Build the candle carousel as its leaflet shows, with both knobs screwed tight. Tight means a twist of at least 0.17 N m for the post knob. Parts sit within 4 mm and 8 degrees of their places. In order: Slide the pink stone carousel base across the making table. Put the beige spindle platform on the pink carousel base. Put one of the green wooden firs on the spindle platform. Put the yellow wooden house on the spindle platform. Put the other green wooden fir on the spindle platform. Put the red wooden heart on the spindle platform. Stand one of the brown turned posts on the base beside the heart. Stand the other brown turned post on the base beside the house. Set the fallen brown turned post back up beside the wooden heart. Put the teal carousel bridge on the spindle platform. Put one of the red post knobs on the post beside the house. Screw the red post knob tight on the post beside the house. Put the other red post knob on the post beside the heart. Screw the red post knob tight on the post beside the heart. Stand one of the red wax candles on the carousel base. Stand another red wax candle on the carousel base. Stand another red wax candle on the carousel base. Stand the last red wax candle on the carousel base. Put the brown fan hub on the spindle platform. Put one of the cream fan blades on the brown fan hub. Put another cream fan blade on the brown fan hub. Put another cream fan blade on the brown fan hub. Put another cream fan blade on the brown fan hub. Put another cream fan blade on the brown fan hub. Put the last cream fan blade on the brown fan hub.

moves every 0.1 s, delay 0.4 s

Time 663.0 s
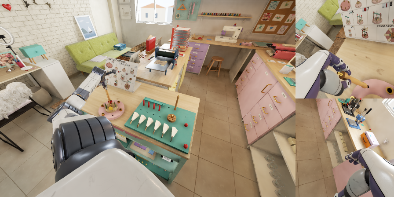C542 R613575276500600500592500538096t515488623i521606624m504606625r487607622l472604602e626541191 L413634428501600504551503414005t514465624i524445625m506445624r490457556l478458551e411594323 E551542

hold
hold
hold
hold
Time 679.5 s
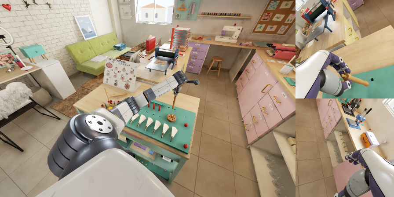C542 R613575276500600500592500538096t515488623i521606624m504606625r487607622l472604602e625541191 L551628402500600500484500401012t515467624i524440625m506441625r491460560l479460554e473603345 E551542

L450494492500509500500e436457489
L460496494499507500500e452467487
L462496494499507500500r500498499e463492478
L457497494500508500500e472520466
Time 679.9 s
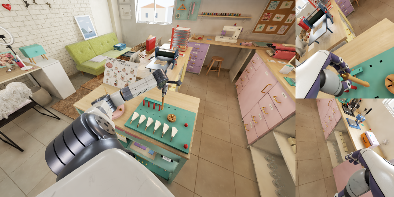C542 R613575276500600500592500538096t515488623i521606624m504606625r487607622l472604602e626541191 L526623396501600501467501406011t515467624i524440625m506441625r490459557l478459552e442598343 E551542

L450497495500508500500e478536458
L442498496500509500500e480535455
L434500497500510500500
L429502497501512501500
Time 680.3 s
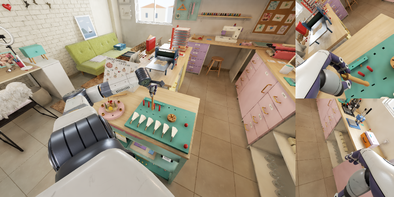C542 R613575276500600500592500538096t515488623i521606624m504606625r487607622l472604602e626541191 L507621393501600501456502410011t515467624i523440625m506442625r490458556l478458551e421587337 E551542

L428505498501513500500
L428507499501513500500
L428509499500513500500
L430513499500512501500
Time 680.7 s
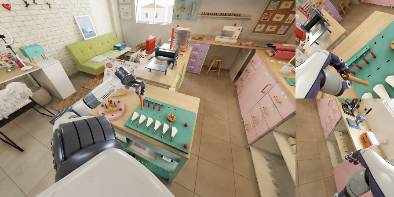C542 R613575276500600500592500538096t515488623i521606624m504606625r487607622l472604602e626541191 L485620390502600501445502417011t515467624i523440625m506442625r490457556l478458551e412600319 E551542

L431517499500510500500
L438519499500506500500
L454517499
L472513499500501501500
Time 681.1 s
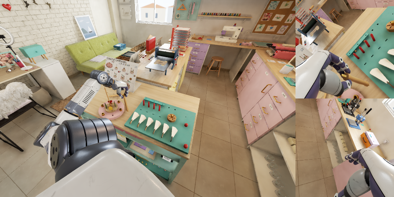C542 R613575276500600500592500538096t515488623i521606624m504606625r487607622l472604602e626541191 L456623389503600502431503428011t515467624i523440625m506442625r490457556l478458551e406604303 E551542

L488506499t500491497i499506498m500504498
hold
L501500500
Lt500490497
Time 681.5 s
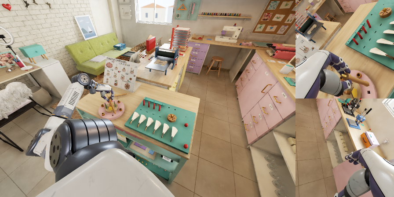C542 R613575276500600500592500538096t515488623i521606624m504606625r487607622l472604602e626541191 L431630389504600502425504435011t515467624i523440625m506442625r490457556l478458551e404604297 E551542

hold
hold
L501503503500500502500
L501505505499500504500
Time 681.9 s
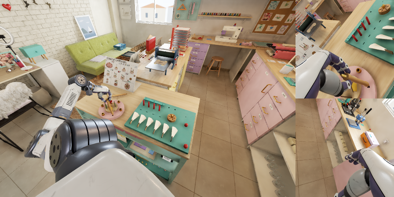C542 R613575276500600500592500538096t515488623i521606624m504606625r487607622l472604602e625541191 L428631388503600502424503435012t515467624i524440625m506442625r490457556l478458551e403604296 E551542

L501505504
hold
hold
hold
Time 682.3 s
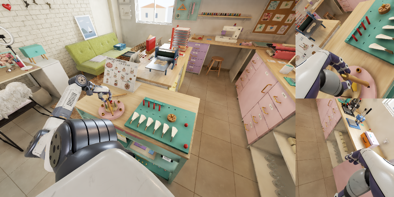C542 R613575276500600500592500538096t515488623i521606624m504606625r487607622l472604602e626541191 L428632389502600502424503435011t514467624i524440625m506442625r490457556l478458551e404604296 E551542

hold
L500500499501500501500
L500501499
L500502499501499500500
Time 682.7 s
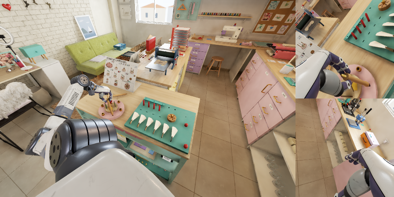C542 R613575276500600500592500538096t515488623i521606624m504606625r487607622l472604602e626541191 L428633390499600501424500435011t514467624i524440625m506442625r490457556l478458551e403604297 E551542

hold
L500502500
hold
L500503500
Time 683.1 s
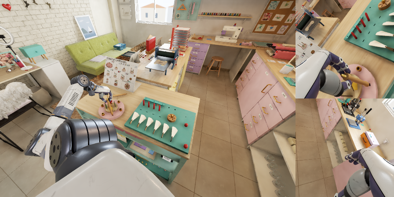C542 R613575276500600500592500538096t515488623i521606624m504606625r487607622l472604602e626541191 L428633389498600502424500435011t514467624i524440625m506442625r490457556l478458551e403604297 E551542

L500505500
L500500500t501489497
Lt501488496i499506498
hold
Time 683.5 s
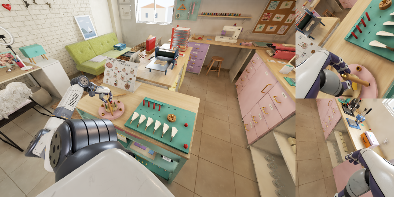C542 R613575276500600500592500538096t515488623i521606624m504606625r487607622l472604602e626541192 L428634389499600502425501434011t514467624i524440625m506442625r490457556l478458551e404604296 E551542

hold
hold
hold
L500499500t501491498i499505499m500504499
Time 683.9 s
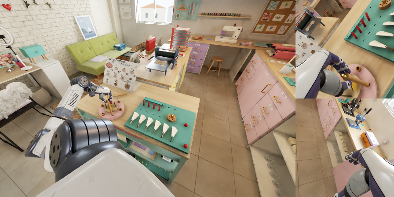C542 R613575276500600500592500538096t515488623i521606624m504606625r487607622l472604602e626541192 L428634389499600502425501434011t514467624i524441625m506442625r490457556l478458551e404604296 E551542

L500497501
hold
Li499506498
hold
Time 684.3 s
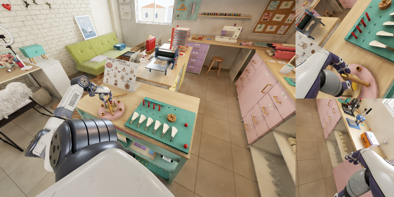C542 R613575276500600500592500538096t515488623i521606624m504606625r487607622l472604602e626541192 L428634389499600502425501434011t514467624i524440625m506442625r490457556l478458551e404604296 E551542

hold
L500500499
L499500498501499498500
L499500498502499497500
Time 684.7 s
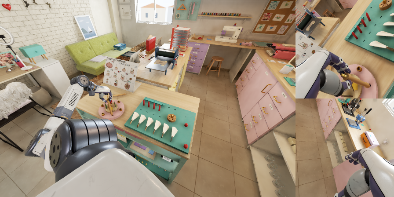C542 R613575276500600500592500538096t515488623i521606624m504606625r487607622l472604602e626541191 L428633390499600502425501434012t514467624i524440625m506441625r490457556l478458551e404604296 E551542

L499501499t502490497
L500502500
hold
L500503501
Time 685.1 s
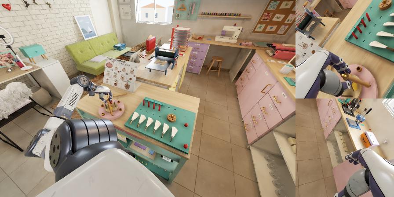C542 R613575276500600500592500538096t515488623i521606624m504606625r487607622l472604602e626541191 L428633389500600503425501434012t514467624i524441625m506441625r490457556l478458551e404605296 E551542

L500504500
L500505499
L500505499
L500505500
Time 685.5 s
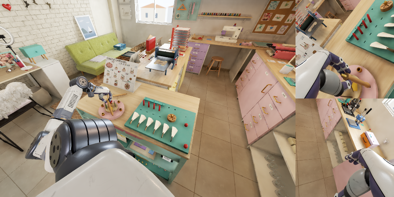C542 R613575276500600500592500538096t515488623i521606624m504606625r487607622l472604602e626541191 L428633389502600504425504434011t515467624i524440625m506442625r490457556l478458551e404606295 E551542

L500505500
L500505500
L500505500
L501504501
